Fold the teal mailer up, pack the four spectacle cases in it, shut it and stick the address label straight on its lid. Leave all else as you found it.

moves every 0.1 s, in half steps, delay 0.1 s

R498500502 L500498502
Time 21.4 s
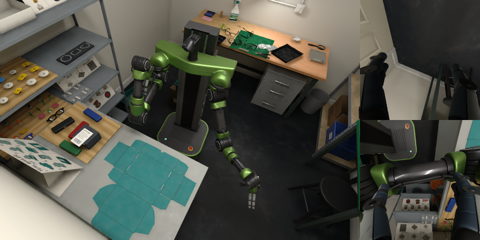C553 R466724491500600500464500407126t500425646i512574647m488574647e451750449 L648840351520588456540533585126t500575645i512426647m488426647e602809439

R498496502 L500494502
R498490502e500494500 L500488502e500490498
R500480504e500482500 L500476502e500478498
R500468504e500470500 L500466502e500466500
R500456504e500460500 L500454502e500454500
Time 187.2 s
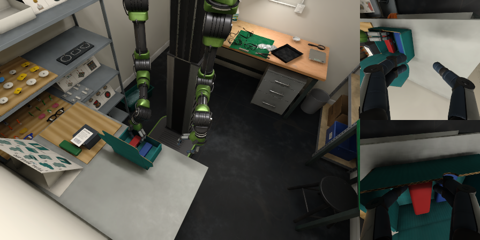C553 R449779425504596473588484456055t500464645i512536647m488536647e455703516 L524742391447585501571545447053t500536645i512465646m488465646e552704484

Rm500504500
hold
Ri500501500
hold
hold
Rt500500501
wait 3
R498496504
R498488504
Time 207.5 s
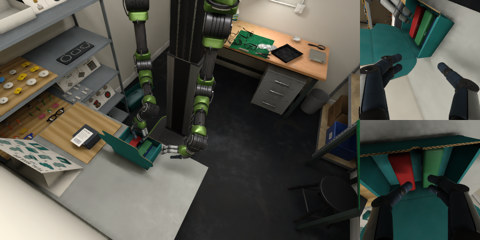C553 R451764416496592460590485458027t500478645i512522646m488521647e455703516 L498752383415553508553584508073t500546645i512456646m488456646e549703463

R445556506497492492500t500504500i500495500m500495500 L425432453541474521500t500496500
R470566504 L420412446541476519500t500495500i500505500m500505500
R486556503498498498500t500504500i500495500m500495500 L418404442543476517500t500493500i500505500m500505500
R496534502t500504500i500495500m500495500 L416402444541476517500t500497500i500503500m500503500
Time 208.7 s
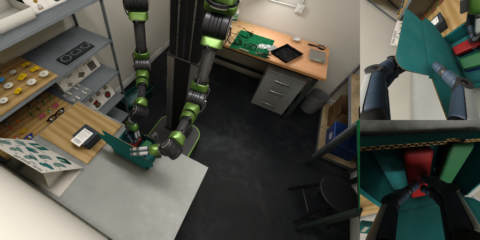C553 R445774416502591458590480462000t500493646i512510647m488505647e454703518 L459727376408539510539581544053t500535645i512465647m488465647e536695442

L499502512457518513500
R498508506t500509496i500492497m500492497 L505502508455518515500
Rt500518489i500484492m500485492 L507502509453518515500
Rt500522486i500480490m500481490 L508502507451520513500
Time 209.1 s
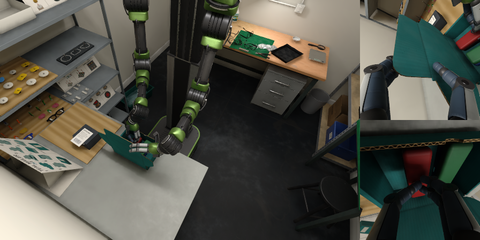C553 R445774416502591458590480462000t500499643i512505645m488503646e454703518 L460728377406534510535592519054t500536645i512464647m488465647e538698447

Rt500521486i500481491m500481489 L510502507451520511500t500501500
Rt500519488i500484492m500482490 L510502507451522509500
L511502509451522507500
L511502509449522506500i500503500
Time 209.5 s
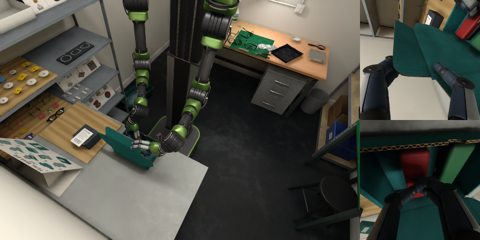C553 R444774416502591458590481462000t500501642i512503644m488501645e454703518 L461728379406532514531595492054t500536645i512463647m488465647e540699452

L511502509449522506500
L511506509449522506500i500504499
L511508509449522508500
L511512511449524510500t500502500
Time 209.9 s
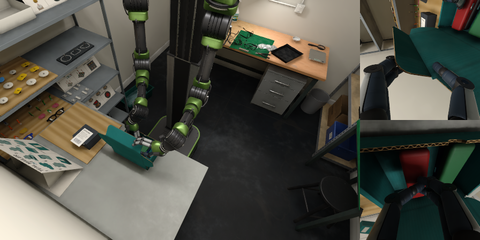C553 R444774416502591458590481462000t500501642i512503644m488501645e454703518 L463729380407532517525591466052t500534645i512464647m488465647e542701456

L511514511449524512500t500503500
L511520511449524512500t500504501
L511526513451522511500t500505501i500504499
L509540513453520507500t500507501
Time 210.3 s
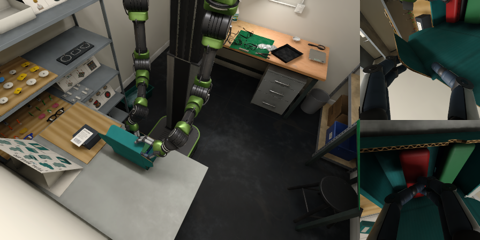C553 R444774416502591458590481462000t500501642i512503644m488501645e454703518 L464732382407531521513580441051t500533645i512463647m488465647e544702461

L507544513460514503500i500505499
L504522506484506501500t500508501
L500490498510496499500
Ri500485493 L497470492530486496500t500507500
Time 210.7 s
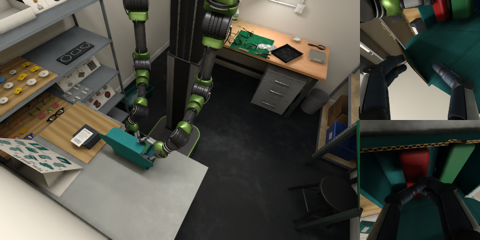C553 R444774416502591458590481462000t500501642i512503644m488501645e454703517 L465735383408532521510574434054t500537646i512465646m488465647e545703464

L495468488541480493500i500504500
L493472487545478489500
L495476490545476487500t500497499i500503500m500502499
L495478490545476487500t500491499i500505500m500506499
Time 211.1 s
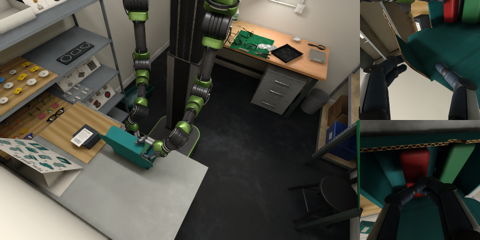C553 R444774416502591458590481462000t500501642i512503644m488501645e454703518 L464730381407532518521586454058t500541645i512466646m488465647e543702460

L499482490543476487500t500486498i500508499m500509498
L517484481537480489500
L544488471529486490500t500503501i500496501m500495501
L581492456i500492501
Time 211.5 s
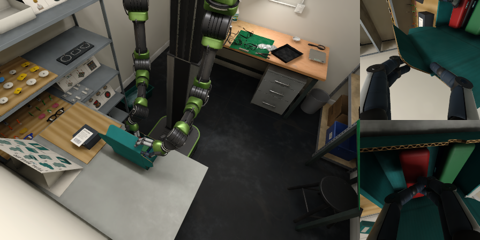C553 R444774416502591458590481462000t500501642i512503644m488501645e454703518 L466728378407535514531592475040t500529644i512471646m488472645e542701455

L602494449508496497500i500493501
L585498458i500498500
hold
L521498491500500500500
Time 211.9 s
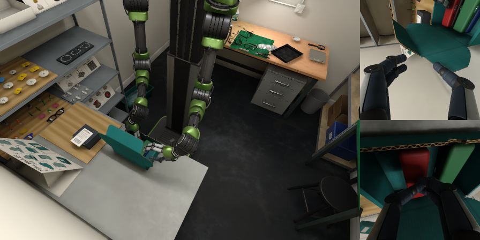C553 R444774416502591458590481462000t500501642i512503644m488501645e454703518 L479728371408535514532592479054t500536646i512465647m488465647e544700451

hold
L500498502
hold
R500498504 L500498502498502500500t500499500
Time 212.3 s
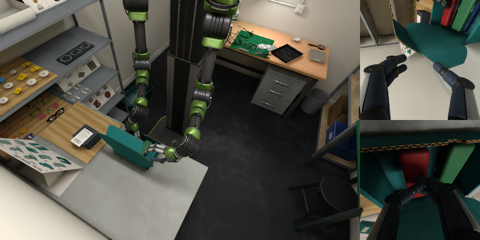C553 R444774416502591458590481462000t500501642i512503644m488501645e454703518 L480727371408535514532592480054t500536646i512465647m488465647e544700450

R501466510 L508498503488508493500
R499430516498498500500t500517489 L516498501475514488500i500501500m500501500
R478410527494494500500t500510494i500491496m500490495 L522498502465518482500
R451412539488486499500t500499500i500500499m500500499 L524498502461520481500m500500499
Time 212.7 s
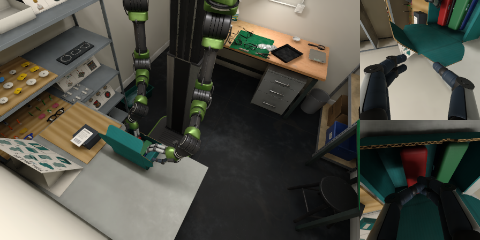C553 R444767418502590457591480463000t500500642i512503645m488501645e454704521 L482728370410541515535588469053t500535646i512465647m488466647e545700451

R421428547484480501500t500482503i500514502m500515501 L520500501459522479500m500499500
R402438549480474501500t500490503i500506502m500508501 L514504499459522479500t500501500i500499500
R391444540480472499500t500484503i500513502m500514501 L510510495459524479500
R390444528480470499500t500494502i500505501m500506501 L507516492459522479500t500502500i500498500m500498500
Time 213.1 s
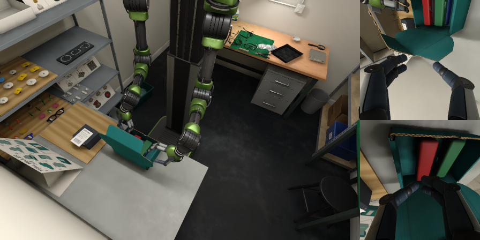C553 R431756425509586450594477476007t500487645i512512647m488512646e454704534 L484729370417554515539575446054t500536646i512465647m488465647e544700453

R391442504482466497500t500488500i500512500m500512500 L505518492459522479500
R397440481484464495500t500497500i500503500m500504500 L501520492459522479500t500503500i500498500m500498500
R399436459487460491500t500490500i500510500m500510500 L501520492459524479500t500502500i500498500m500498500
R400434445489458491500t500497500i500503500m500504500 L499520490459524479500t500503500i500497500m500497500
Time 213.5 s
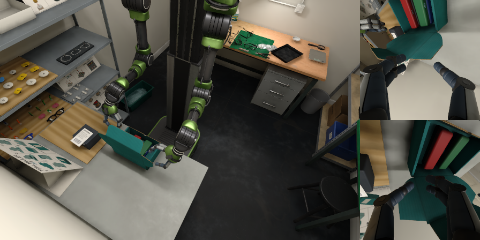C553 R413746422524581446596471500029t500476646i512522647m488522647e454704532 L485732368427567512537554425058t500539646i512463647m488463647e544701456

R400432437489458489500t500489500i500511500m500511500 L499522492459522479500m500498500
R410440438489462491500t500485500i500516500m500515500 L492524493461518481500t500501500
R456474445488484493500t500486500m500514500 L473536510471502488500
R511514455490510497500 L452550527480482495500
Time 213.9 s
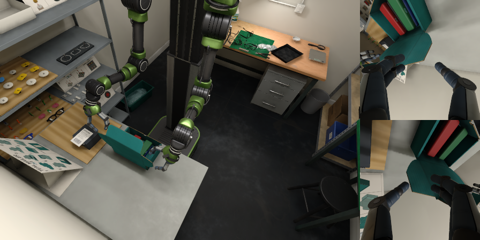C553 R401738413537576447593468518055t500463646i512535647m488535647e444703517 L484736367434575505535536414061t500540646i512461647m488461647e544702460

R551542465492532501500 L441558540488464501500
R564548472492542503500 L443554542492456503500
R553536484494546504500 L459538535494452504500
R537520493496548504500 L474522524494452502500
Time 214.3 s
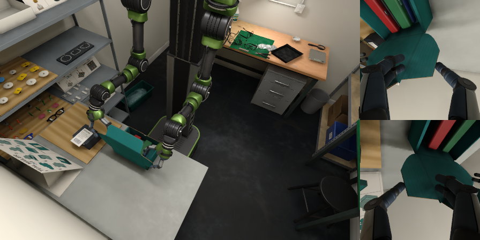C553 R409745408524574437595469498062t500460646i512539647m488539647e448704520 L475745373435574485554532422061t500540646i512461647m488461647e545703469

R524510500498550504500 L487510519496450500500
R518502503498550504500 L493502516496450500500
R518500507500550504500 L495498518496450498500
R517498509502550502500 L497498520498450498500
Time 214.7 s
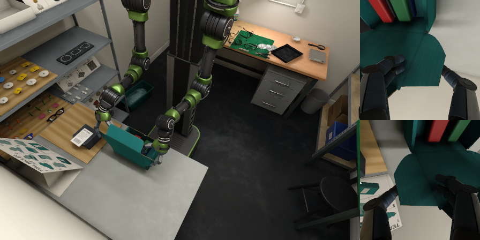C553 R411746408504574433592471473063t500458646i512539647m488539647e451704523 L474746375442574467573530439063t500541646i512461647m488461646e546704473

R519498511504550502500t500502500 L495496520500450496500
R521498510504550502500 L494496522502450496500
R521498510506550500500t500503500 L492496522504450494500t500498500
R525496510508548501500 L490496525504452494500
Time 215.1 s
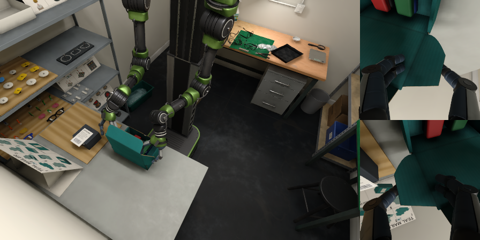C553 R414745409486576436582472449063t500459646i512539647m488539646e451704521 L473746377454575453587528460062t500541646i512461647m488462646e544704472

R539496515506534498500 L487496541504466494500t500497500m500498501
R555494520504516500500 L484496557502482498500
R563494522498492500500 L484494563500506500500
R563494522496472500500t500503499 L484494563498526504500
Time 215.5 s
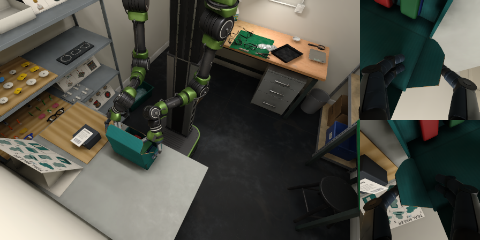C553 R420745411480577439576473441062t500459646i512539647m488539647e452704521 L471745384460576449591527469063t500541646i512461647m488460647e544704473

R555496518494460500500 L484496555496540506500t500497499m500501499
R549496511492454499500 L483496547496548506500
R546496505492452499500 L477498540498550506500
R538498501494454498500 L478498533500546506500
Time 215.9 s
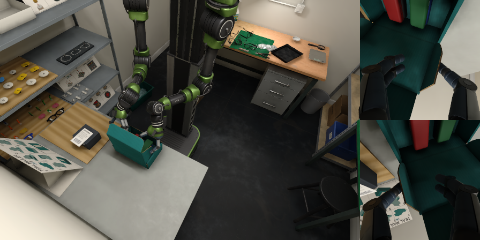C553 R429745413495575434588472461062t500460645i512539647m488539647e453704529 L468745392448574459581529449062t500540645i512461647m488461646e550704478

R500498506496474498500t500503500 L504498504500526504500t500497500
R455500511500496500500 L534500470500504502500
R417502506500498500500 L553500436500502500500
R404502497500488500500 L554502420500512502500
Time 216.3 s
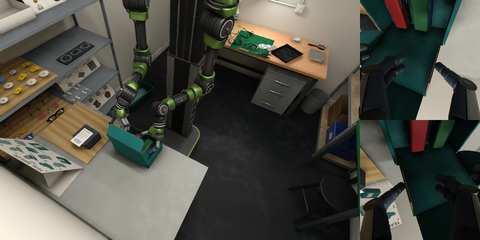C553 R423745414502574433591471471060t500461645i512539647m488539647e453704531 L472745388442574465575530441060t500539645i512461647m488461646e551704480

R424502495498486500500 L541502433
R454500497498490500500t500499500 Lt500501500
L513500487498504500500
R496498504t500498500 Lt500502500
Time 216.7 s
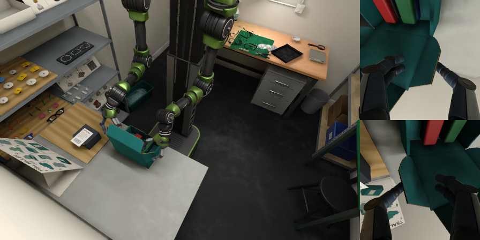C553 R416745413507574433592470476060t500461645i512539647m488539647e453704529 L475746381440573468571531436060t500539645i512461647m488461646e550704478

hold
L502498502
R500498502500500498500 L500498500502500502500
R494490504501504484500 L504490496513496509500
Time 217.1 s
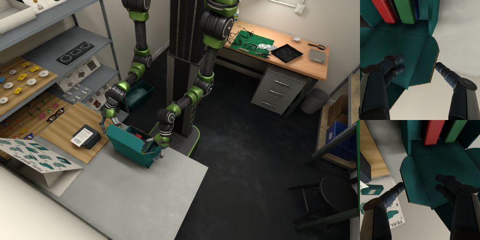C553 R416745413507573432592470476061t500460645i512539647m488539647e453704529 L476745381440573468571530436061t500540645i512461647m488461646e550704478

R488480505500508470500 L511480493527492518500
R483470509501510458500 L515470491536490525500
R483468509501512452500 L517468489540490527500
R483468507500512448500 L515470489542490529500
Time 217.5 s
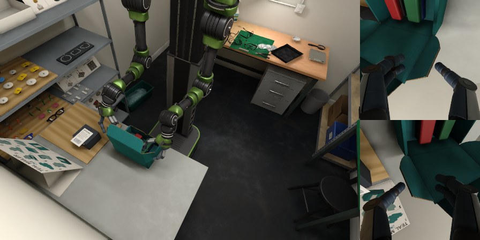C553 R413741414519571432582451471061t500460645i512539647m488539647e452704527 L477741380432570478569550448061t500540645i512461647m488461646e548704475

R484472505500512448500 L513472489542490529500m500499500
R482476503498512448500 L511476487540488531500
R484482501496512448500t500499500i500501500m500501500 L509480487540488533500t500501500i500499500
R484484497494514449500 L507484486540486535500
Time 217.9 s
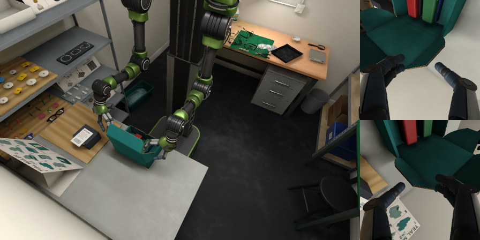C553 R411738414531563429565432468062t500460645i512539647m488539647e448704522 L479738378423563487563569463062t500540645i512461647m488461646e546704469

R486488497494514449500t500498500i500502500m500502500 L505486486538486535500t500502500i500498500m500498500
R484486495494514449500 L505488484538486535500
R484488493494514449500t500498500i500502500m500502500 L503488484538486535500t500502500i500498500m500498500
R485486491494516449500 L501486482538484535500
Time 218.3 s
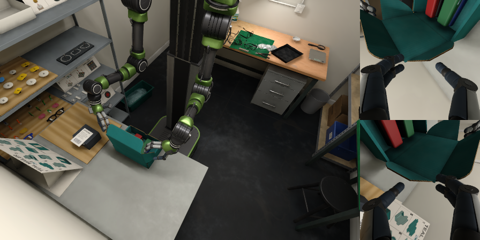C553 R409735413542549424538414466066t500458645i512541647m488541646e444703519 L479736375413548493548586487065t500542645i512459647m488459646e546703464

R485486491492516449500t500497500i500503500m500503500 L501486482536484535500t500503500i500497500m500497500
R485484489491518451500 L499482482536482535500
R487482489491518451500t500497500i500503500m500503500 L499482482536482535500t500503500i500497500m500497500
R491482489493518453500 L495482486534482532500
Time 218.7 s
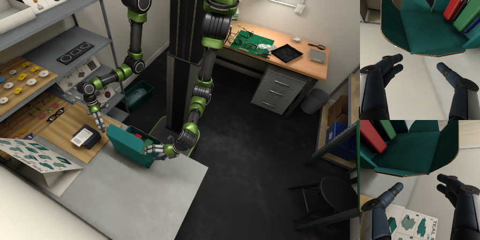C553 R407733411546533417511406468071t500455645i512544647m488544647e441702516 L478733372406533492532594509071t500545645i512456647m488456646e546702459

R501482490499516458500 L490482493534484526500
R526484494512510469500 L480486521531490508500
R556486498525504484500 L467488546529496488500
R575492495534498498500 L454492557522504473500
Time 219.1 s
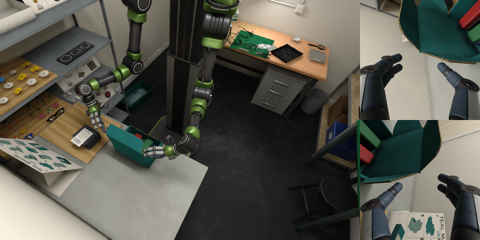C553 R409731409546529416494407464072t500455645i512544647m488544646e440702515 L476731374405529492526593525072t500545645i512456647m488456646e546702458

R577496493533494508500 L452496559512508467500
R565504511513492515500 L472504560493508479500
R554512534487490519500t500500501 L496512564476508498500t500500501
R546520555467490520500 L519520570465508516500
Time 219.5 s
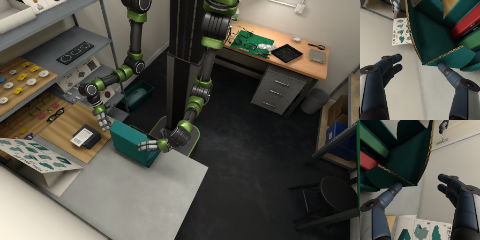C553 R420732411546540421503410456073t500454645i512544647m488544646e443703517 L471732383408540495538590522073t500546645i512456647m488456646e545702462

R543522567456490521500 L531522574458510525500
R539522571452492523500 L535522573454510527500
R537524569452492523500t500501500 L535524571454510527500t500499500
R532530564454486523500 L534530563456514525500
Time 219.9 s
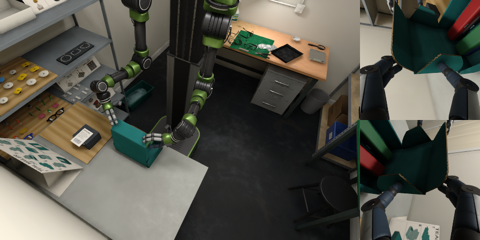C553 R426735420546527416514404476074t500453646i512545647m488544646e454704532 L475735393404527493527596501074t500547646i512455647m488456646e551704479

R528536558456478521500 L532536556458522523500
R524540552460472521500t500501500 L529540550461528519500t500499500
R523542548464468522500 L527542546461532517500
R519542543470464522500 L523542542465536512500
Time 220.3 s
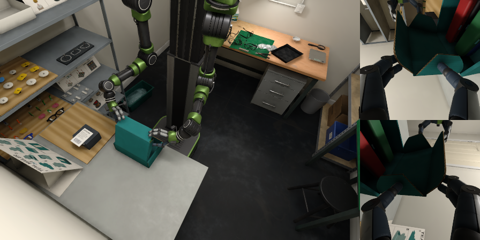C553 R430740429555515418527404501073t500455646i512545647m488544646e460704539 L480740402401515501514596477073t500546646i512455647m488456646e553704488

R517542537476460522500 L522540536467540508500
R516540533480458525500 L518540531468542502500
R514538529482456525500i500499499 L516538527470544500500i500502500
R512538525486456527500 L514538525470544496500
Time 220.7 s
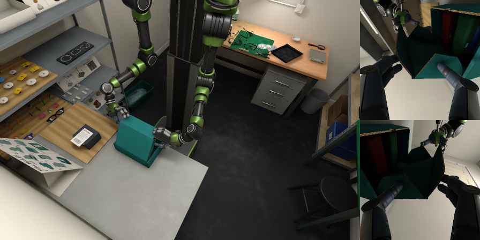C553 R433747435572515432538410521073t500455646i512545646m488544646e459704537 L483747408404514523503590457073t500546646i512454647m488456646e552704486

R510538523488456529500i500498499 L513538521470544494500
R511538521490456531500i500498500 L511538521469542492500
R511538519492458531500 L509538519469542490500i500503500
R511538517492458533500 L507538519469542488500
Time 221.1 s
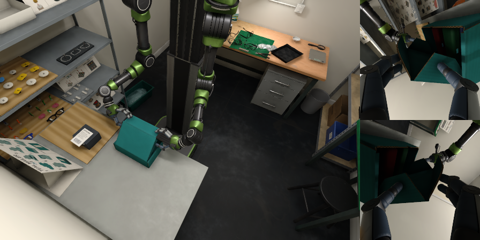C553 R435753438582523447545417534073t500455646i512545646m488544646e456704533 L485753410411522539496583444073t500546646i512455647m488456646e551704481

R509534513494464532500 L507534515471536486500
R503514510500486522500 L507514509483514487500
R496492506505514508500 L508492501495486490500
R490472503510534499500t500499500i500498501 L508472495507466492500
